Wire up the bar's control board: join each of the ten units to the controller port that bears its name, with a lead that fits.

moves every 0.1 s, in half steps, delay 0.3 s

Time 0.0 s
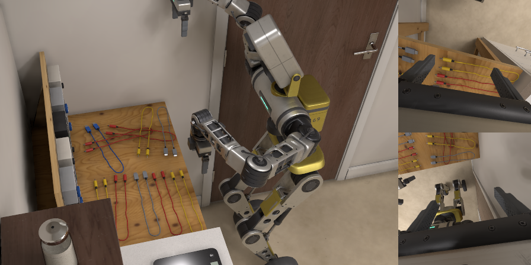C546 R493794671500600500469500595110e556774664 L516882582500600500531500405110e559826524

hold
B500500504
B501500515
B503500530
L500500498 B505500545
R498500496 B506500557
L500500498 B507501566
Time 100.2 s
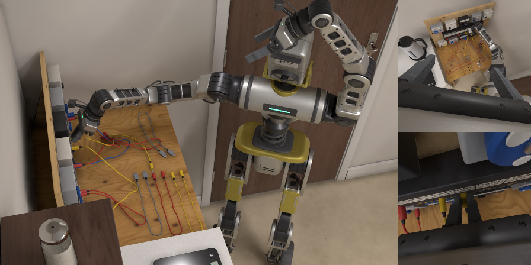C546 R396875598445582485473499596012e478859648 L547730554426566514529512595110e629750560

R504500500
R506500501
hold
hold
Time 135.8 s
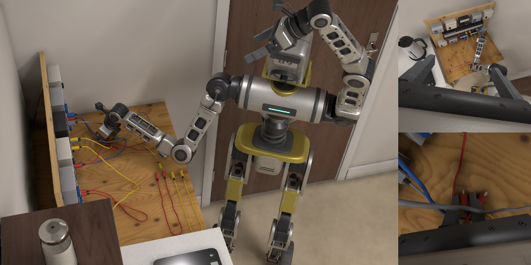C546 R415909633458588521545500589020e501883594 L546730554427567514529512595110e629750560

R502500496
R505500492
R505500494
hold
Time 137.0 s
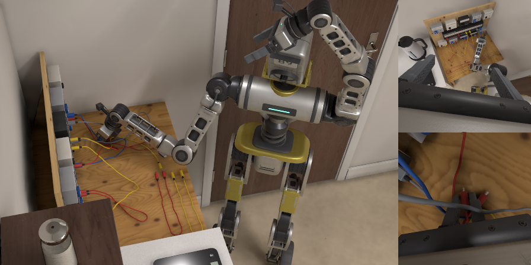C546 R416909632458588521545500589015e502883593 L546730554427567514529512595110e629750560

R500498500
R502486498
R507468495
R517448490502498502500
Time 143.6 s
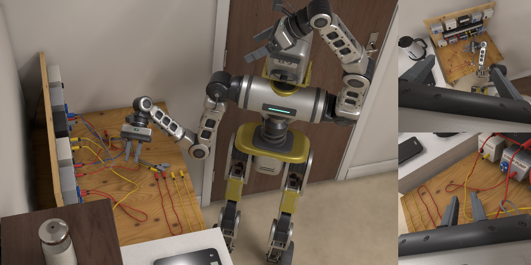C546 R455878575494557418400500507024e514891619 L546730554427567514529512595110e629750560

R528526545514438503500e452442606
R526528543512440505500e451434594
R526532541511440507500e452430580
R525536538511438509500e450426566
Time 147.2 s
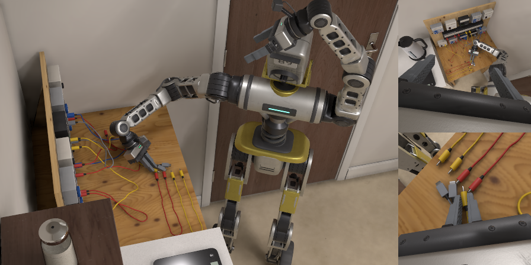C546 R472910593560576474460500408012e489861659 L546730554427567514529512595110e629750560

R498440498502524502500
R498420498502532502500
R494400501502542504500
R489390505504550504500
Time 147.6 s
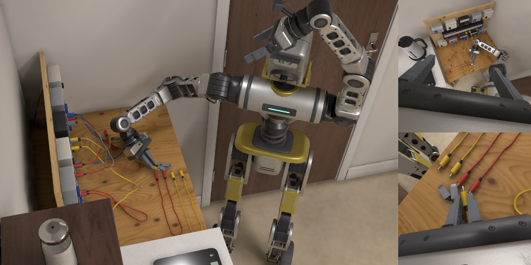C546 R472902593556577469451500413012e492860662 L546730554427567514529512595110e629750560

R483392512507558507500
R476398518511560507500
R472406524511562507500
R470412525514562505500e502470522
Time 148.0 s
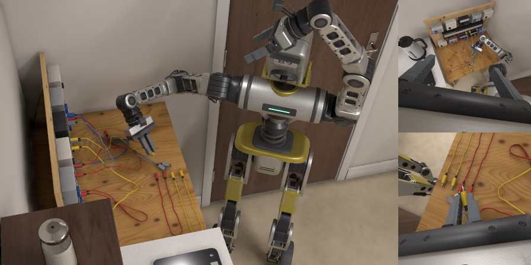C546 R470883594542579456427500431012e496858667 L546730554427567514529512595110e629750560

R463420533512564503500
R458426540508564501500
R453434550502564500500
R451440558498562500500
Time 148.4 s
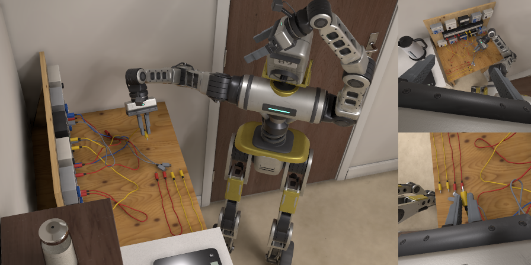C546 R463861600512586450403500477012e498852672 L546730554427567514529512595110e629750560

R446450565492562501500
R443456573488562505500
R440464581483562508500
R440470585481562510500
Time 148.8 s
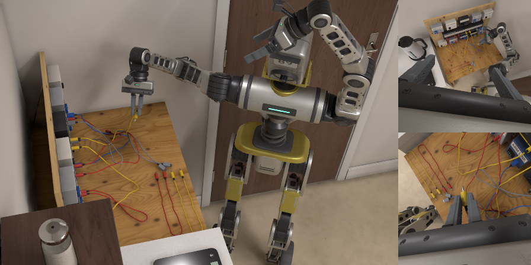C546 R454849610491586449401500517012e499849675 L546730554427567514529512595110e629750560

R436474586483560512500
R430476588485560513500
R420480587489558513500e495516489
R414488582493556509500e479512486
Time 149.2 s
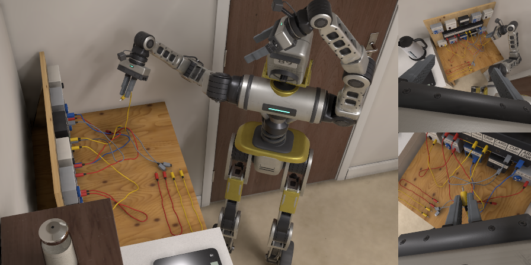C546 R440841630459576450423500563012e508851677 L546730554427567514529512595110e629750560

R405498572500550504500e457500482
R398506561504542496500e440486478
R391514546507534491500e421480467
R389520530507528491500e419476460
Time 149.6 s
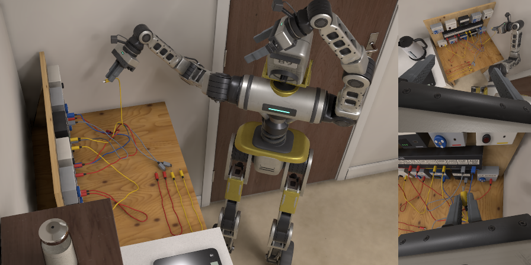C546 R422839647437571467454501589012e504853675 L546730554427567514529512595110e629750560

R401520509505518492500e428482455
R420516495e441484460
R445510489
R465506489
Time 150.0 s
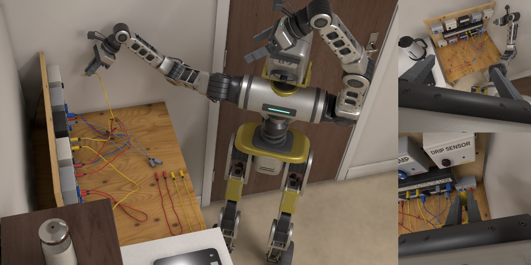C546 R399842655437576482473501596012e488849667 L546730554427567514529512595110e629750560

R481504492
hold
hold
R500498498500500500500
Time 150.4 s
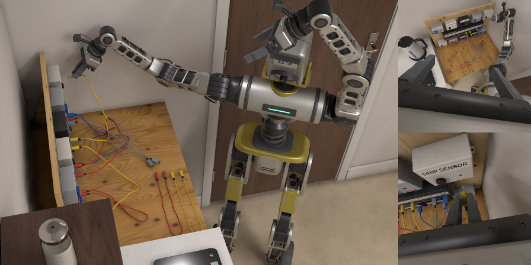C546 R391844653437576483473500596012e483847663 L546730554427566514529512595110e629751560

hold
hold
hold
hold
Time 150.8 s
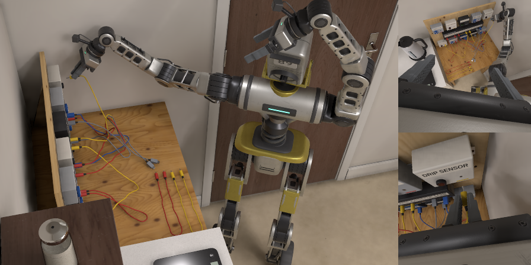C546 R391844653437576483474500596012e482846663 L546730554427567514529512595110e629751560

hold
R488498497500500504500
R474496494499500508500
R475498492
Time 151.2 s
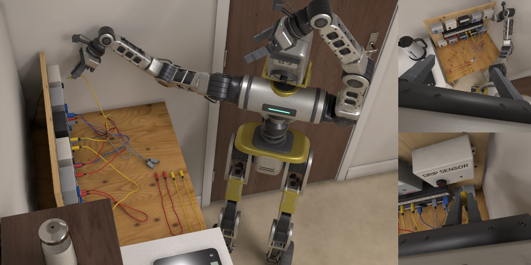C546 R391844653437576483473500596012e482846663 L546730554427567514529512595110e629751560

R480500494500500504500
R480500496
R476498494
R473498489
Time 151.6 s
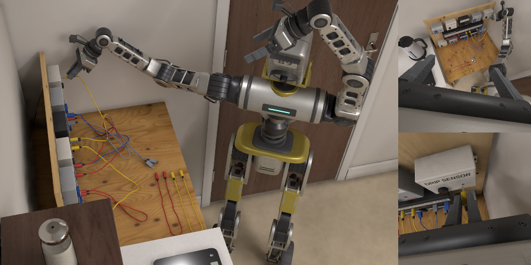C546 R386844651434573482473499596012e480846662 L546730554427567514529512595110e629751560

R473498491
R477498492
R484500495
R496498498
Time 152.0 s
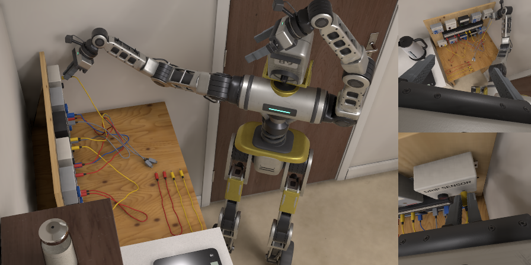C546 R383844651435574483474500596012e478844660 L546730554426566514529512595110e629751560

R502498498
R506498499
hold
hold
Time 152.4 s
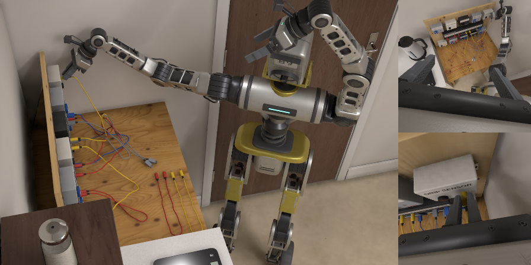C546 R382844651435574483474499596012e478844660 L546730554427567514529512595110e629751560

R502498500500500500500
hold
hold
hold
hold
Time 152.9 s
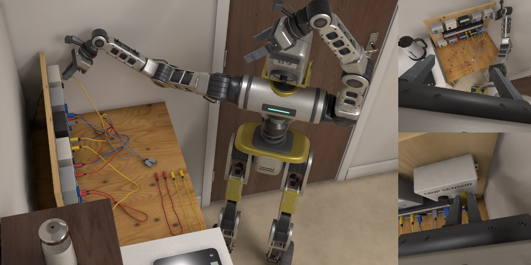C546 R382844651434573483474499597012e478844660 L546730554427567514529512595110e629751560

R500498500
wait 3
R502500500500500500510
hold
hold
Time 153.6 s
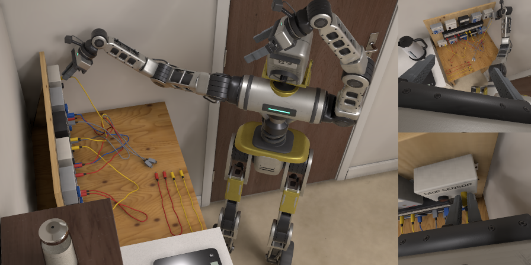C546 R382844651434573483474499597012e478844660 L546730554427567514529512595110e629751560

hold
R504498502
R520490504500498498500
R537480507
R557470513500498498500
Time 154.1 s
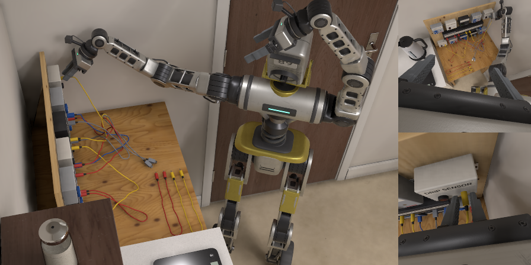C546 R383844651434573483474499597022e479844660 L546730554427567514529512595110e629751560

R575468515500498496500
R594468507500492496500
R605478492501486494500
R607498468503478492500
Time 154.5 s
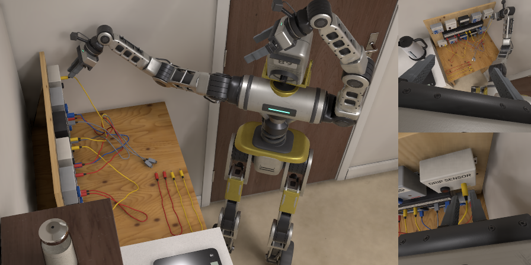C546 R392839653435574482473499596022e483846664 L546730554427567514529512595110e629751560

R599518447503470492500e543530516
R593534432503466492500e552526523
R587542426503464490500e550522521
R581548423503460490500e548518521
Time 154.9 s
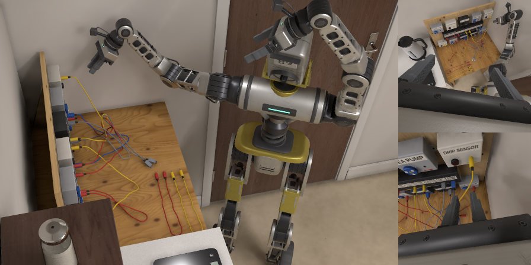C546 R411835651439576477464499593022e489851666 L546730554427567514529512595110e629751560

R578552421503456492500e543522512
R577556423505448492500
R573558424505442492500e530524497
R569560430505438494500e531506509
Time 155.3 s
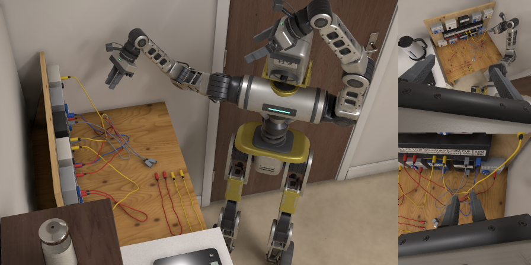C546 R430843636451580465441499581022e499856671 L546730554427567514529512595110e629751560

R564558436505436494500e525502510
R557556443506436497500
R549554448504434496500
R544554456504436496500
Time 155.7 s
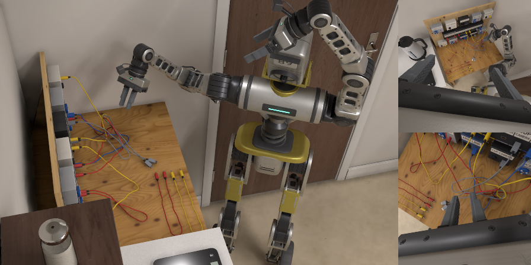C546 R447857619474584452412499547022e508860672 L546730554427567514529512595110e628751560

R542552460504436498500
R542552462506436501500
R540554463506436501500
R537556467506438501500
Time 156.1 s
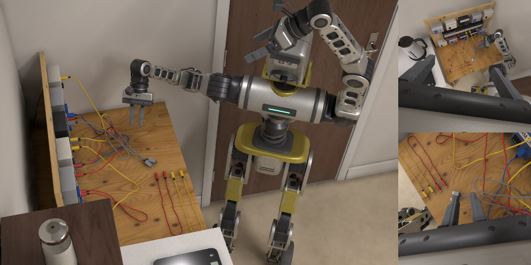C546 R456867609497586449400500507022e507861671 L546730554427567514529512595110e629751560

R535562469506438503500
R533570473506438505500
R526574478506440505500
R519574486506448505500
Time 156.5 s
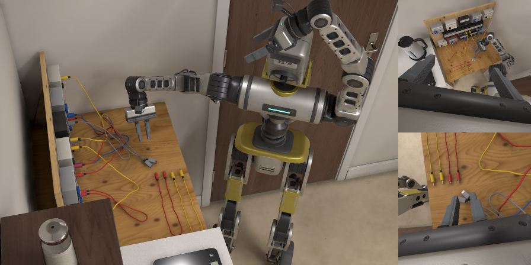C546 R466881601521588458410501456022e502861669 L546730554427567514529512595110e629751560

R513566491505458507500
R507548495503472506500
R504530498502484502500
R502514500500492502500
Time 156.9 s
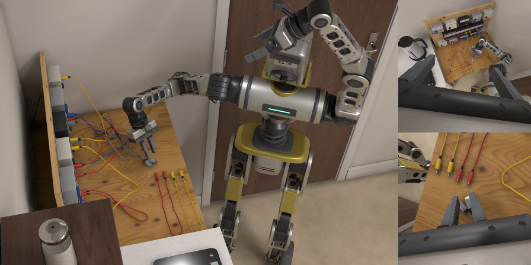C546 R471896596533590473436501423022e497860666 L546730554427567514529512595110e629751560

hold
R500500500500500500500
hold
hold
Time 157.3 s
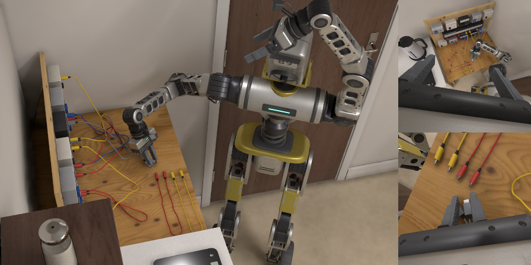C546 R471902596534591478445500416022e496860665 L546730554427567514529512595110e629751560

R502510500
R504520498500502500500
R504530496
R502534498
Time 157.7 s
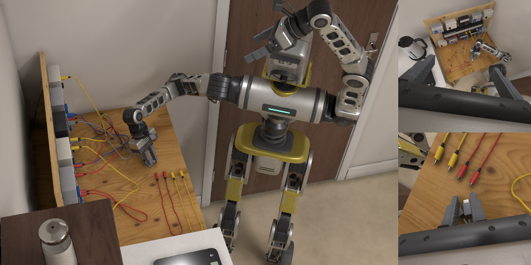C546 R471902596534591478445500416022e496860665 L546730554427567514529512595110e629751560

R502528500
R500520502
R496510504
R491502507
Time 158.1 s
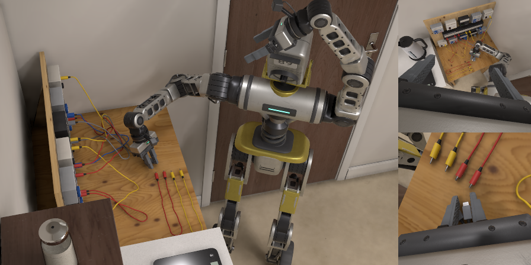C546 R472909596534591478444501417022e497862665 L546730554427567514529512595110e629751560

R487498511
R485498515
R485496513
R485494511
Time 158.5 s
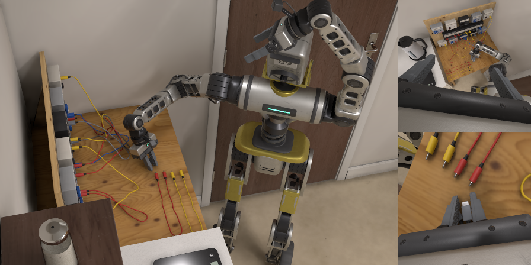C546 R471910597534591478444500417022e498862665 L546730554427567514529512595110e629751560

R487494507
R491496505
R496498502
hold
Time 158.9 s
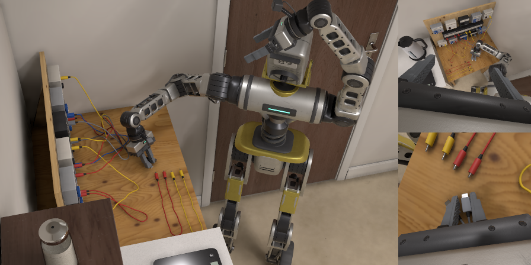C546 R468909599534591478444500417022e497861665 L546730554427567514529512595110e629751560

hold
hold
hold
R500500500500500500478
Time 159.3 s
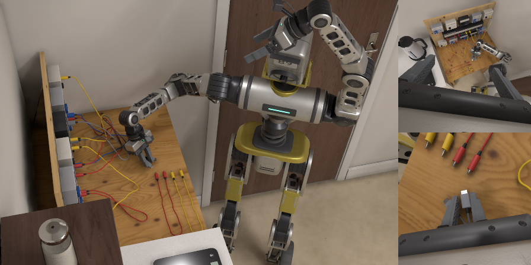C546 R467909599534591478444500417022e497860665 L546730554427567514529512595110e629751560

hold
hold
hold
R500498500
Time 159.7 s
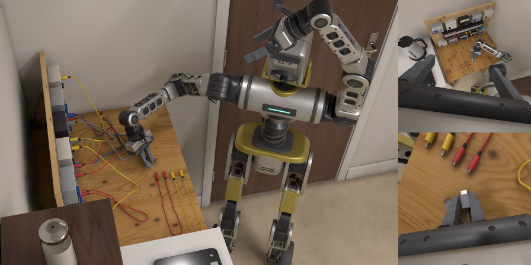C546 R467909599534591478444500417016e497861665 L546730554427567514529512595110e629751560

R500484500498506500500
R498466500498512498500
R498444500496522496500
R496426500495530493500
R492418501493542493500
